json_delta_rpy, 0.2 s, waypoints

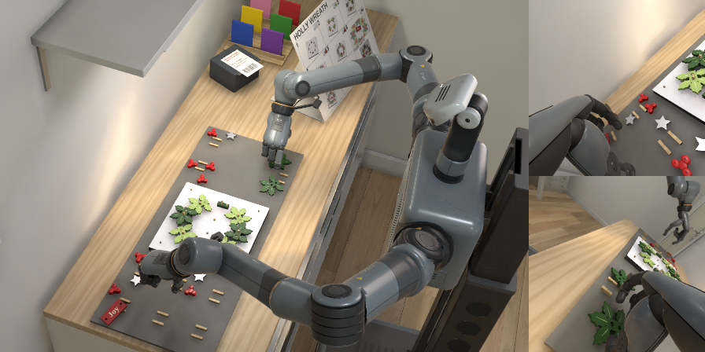R 470 -256 24, 1 0 -100, 4 100 0, 30, tips 17 15 108, 27 78 109, 6 44 75, -13 40 67. L 614 284 97, 0 0 -100, -98 20 0, 33, tips 17 -13 123, 27 -80 125, 6 -44 75, -13 -40 67. Base. Camera 242 1154 1486, 12 -67 -73, -96 -26 7

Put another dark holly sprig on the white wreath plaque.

{"right": {"position": {"x": 3.5, "y": -1.5, "z": -3.8}, "rotation": {"roll": -0.4, "pitch": 0.6, "yaw": 0.0}, "grip": 0.32, "thumb": {"thumb_x": 0.1, "thumb_y": -0.2, "thumb_z": -0.1}, "index": {"index_x": 0.0, "index_y": 0.1, "index_z": 0.0}, "middle": {"middle_x": 0.0, "middle_y": 0.4, "middle_z": -0.8}, "ring": {"ring_x": -0.2, "ring_y": -0.1, "ring_z": -0.7}}, "left": {"position": {"x": 0.1, "y": 0.1, "z": -0.2}, "thumb": {"thumb_x": 0.1, "thumb_y": 0.1, "thumb_z": 0.0}, "index": {"index_x": 0.2, "index_y": 0.2, "index_z": -0.5}, "middle": {"middle_x": 0.0, "middle_y": 0.0, "middle_z": 0.6}, "ring": {"ring_x": 0.0, "ring_y": 0.2, "ring_z": 0.7}}}
